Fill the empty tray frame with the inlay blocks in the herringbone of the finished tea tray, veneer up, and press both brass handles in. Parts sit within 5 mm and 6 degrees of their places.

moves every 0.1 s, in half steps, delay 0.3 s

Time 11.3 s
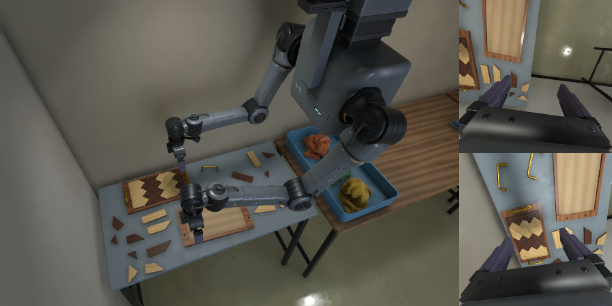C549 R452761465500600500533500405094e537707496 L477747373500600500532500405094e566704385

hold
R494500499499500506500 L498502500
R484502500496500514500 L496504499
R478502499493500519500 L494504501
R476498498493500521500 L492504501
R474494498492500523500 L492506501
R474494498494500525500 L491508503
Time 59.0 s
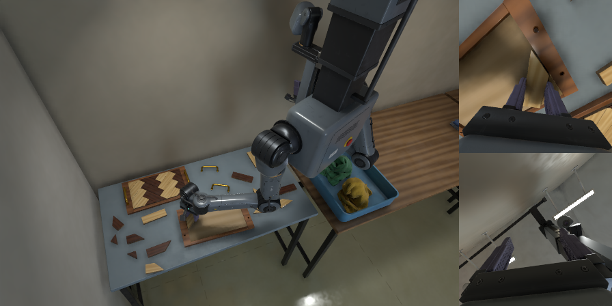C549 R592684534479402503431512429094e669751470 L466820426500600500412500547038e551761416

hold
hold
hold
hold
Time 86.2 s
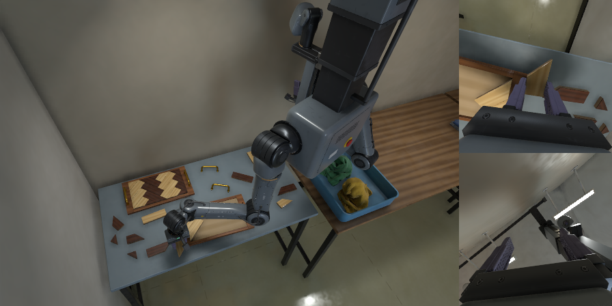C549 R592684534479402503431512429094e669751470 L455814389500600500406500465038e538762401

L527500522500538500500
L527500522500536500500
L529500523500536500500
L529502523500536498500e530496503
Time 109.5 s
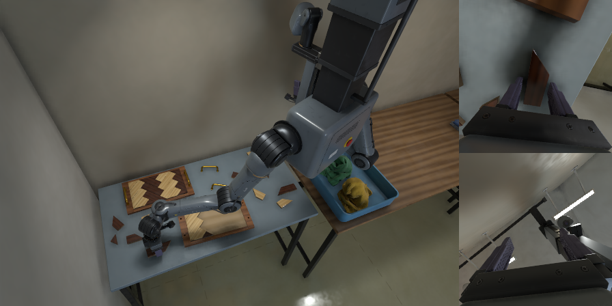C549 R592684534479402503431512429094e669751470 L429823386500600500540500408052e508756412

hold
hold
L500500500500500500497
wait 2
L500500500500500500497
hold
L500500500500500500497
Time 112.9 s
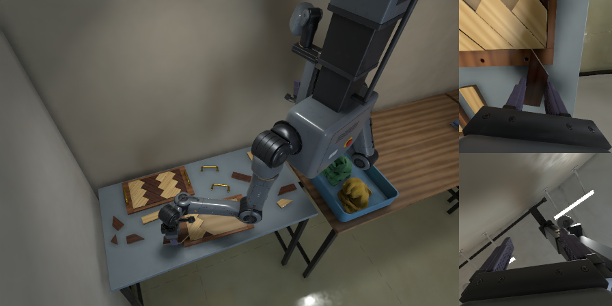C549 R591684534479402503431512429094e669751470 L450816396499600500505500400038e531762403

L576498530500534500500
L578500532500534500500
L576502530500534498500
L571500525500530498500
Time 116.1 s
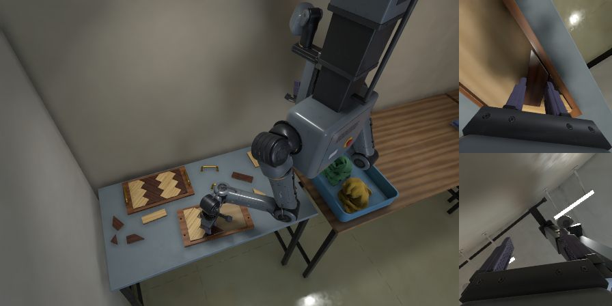C549 R591684534479402503431512429094e669751470 L488820411500600501454501411038e568758403

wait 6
L498500498
hold
hold
hold
hold
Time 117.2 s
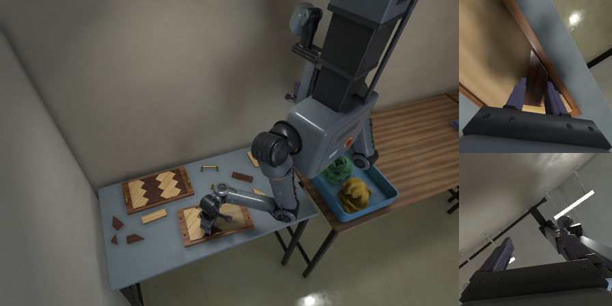C549 R591684534479402503431512429094e669751470 L488820411500600501454500411038e568758403

hold
hold
hold
hold
L500500500500498500514
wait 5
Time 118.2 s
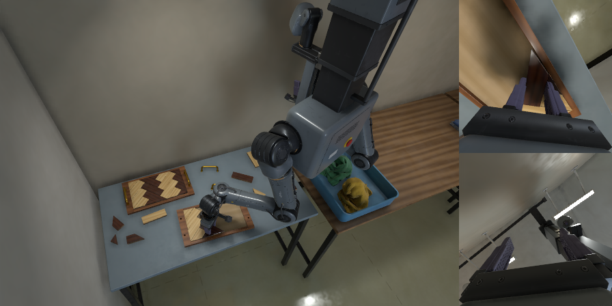C549 R591684534479402503431512429094e669751470 L488820411500600501455501411038e568758403

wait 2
L500496500
L500490502
L503482507
L508478513e499490451
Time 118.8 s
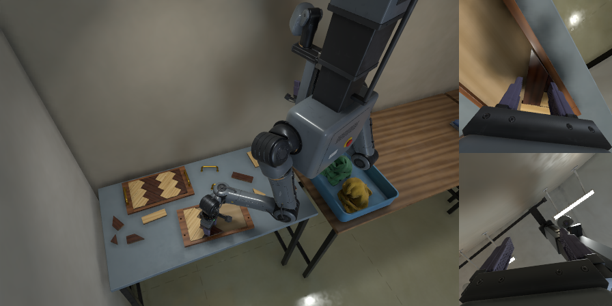C549 R591684534479402503431512429094e669751470 L488820411500600501455501411052e568758403

L520484540e505488454
L534492568500496500500
L542502581500494500500
L542506581500494500500
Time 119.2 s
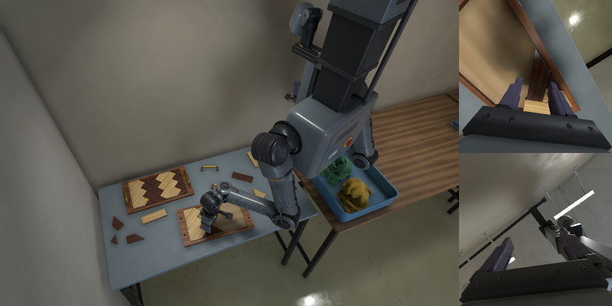C549 R591684534479402503431512429094e669751470 L489816413499600500455500411052e567756395

L542502581502494500500e469496467
L544498582502494500500
L545498586502494498500
L543500586502494498500
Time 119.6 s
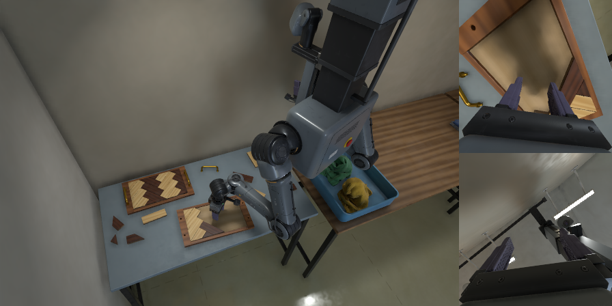C549 R591684534479402503431512429094e669751470 L498817431499600500458499409052e564755384

L543498588502494500500
L547494588500494500500
L545492588500496498500
L541494589502496498500
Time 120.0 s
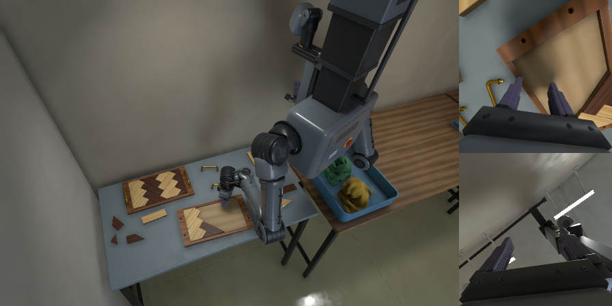C549 R591684534479402503431512429094e669751470 L509817449499600500463500407052e549755378

L543500590502494498500
L543504588502494500500
L543500588502494500500
L540498583
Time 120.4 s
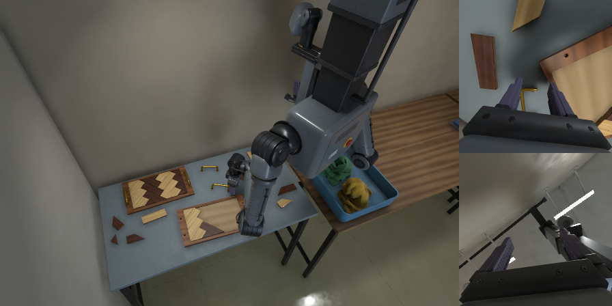C549 R591684534479402504431512429094e669751470 L519816468499600500466500406052e531758386

L530502565500498498500
L523510546
L513516522
L503518507
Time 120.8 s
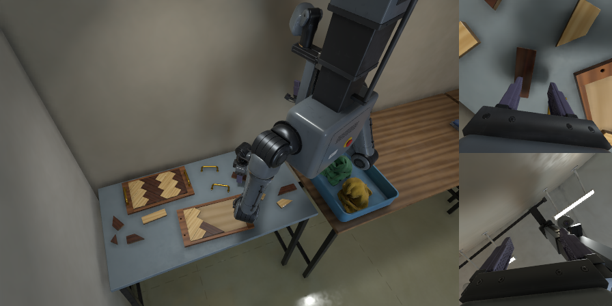C549 R591684534479402504431512429094e669751470 L528817487499600500470500405052e527761403

L498516498
L500512498
L500506500
hold
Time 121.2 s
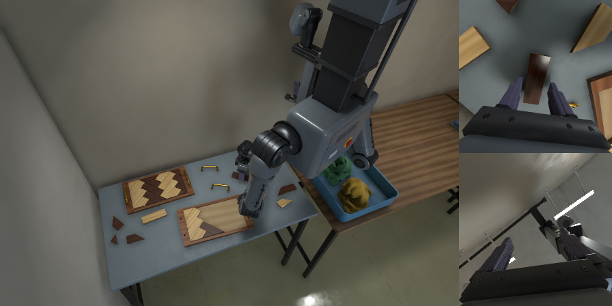C549 R591684534479402503431512429094e669751470 L530820491500600500470500405052e532762409

hold
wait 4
L498502500
L498504502
L500504502
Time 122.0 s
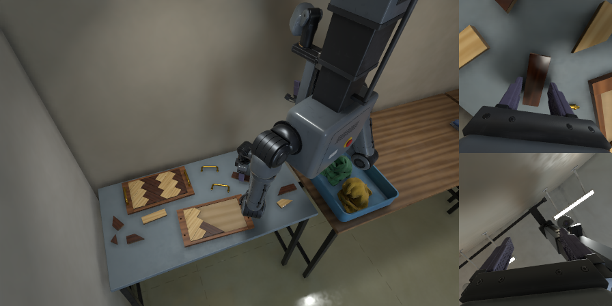C549 R591684534479402503431512429094e669751470 L530821491500600500470500405052e534762409

L502506502
L500508502
L500508500
L500506500
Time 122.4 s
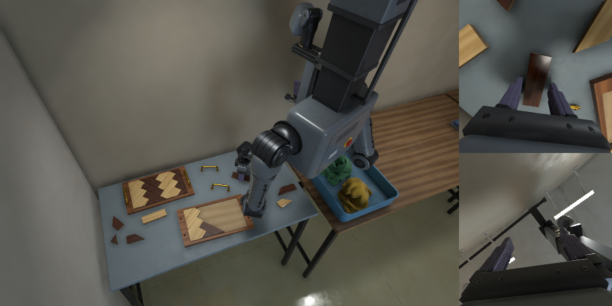C549 R591684534479402503431512429094e669751470 L530822491500600500470500405052e535763409

hold
L500502500
hold
hold
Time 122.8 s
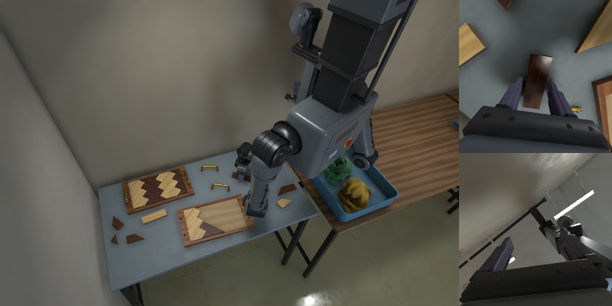C549 R591684534479402503431512429094e669751470 L530823491500600500470500405052e537763409

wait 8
L500502500
hold
hold
hold
L500500500500500500497
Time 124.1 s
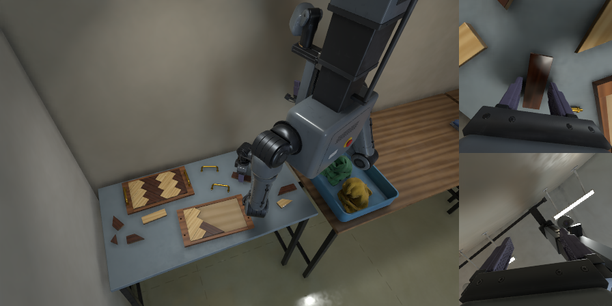C549 R591684534479402503431512429094e669751470 L530824491500600500470500405052e538763409

hold
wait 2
L500498500500500500497
hold
L498500500500500500497
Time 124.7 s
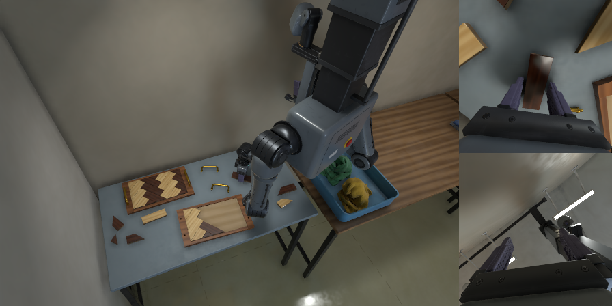C549 R591684534479402503431512429094e669751470 L530824491500600500470500405049e538763409

hold
L500500500500500500497
hold
L500500500500500500497
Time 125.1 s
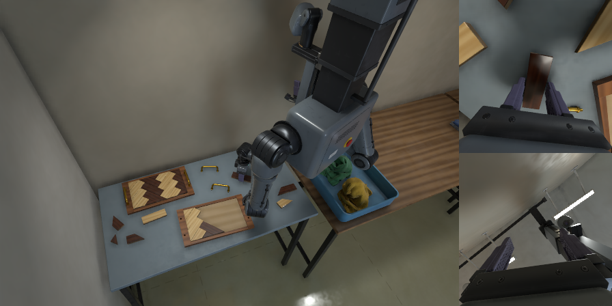C549 R591684534479402503431512429094e669751470 L529824491500600500470500405043e538763409

hold
L500500500500500500497
hold
L500500500500500500497
L500500500500500500497
hold
L500500500500500500497
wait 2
L500496500
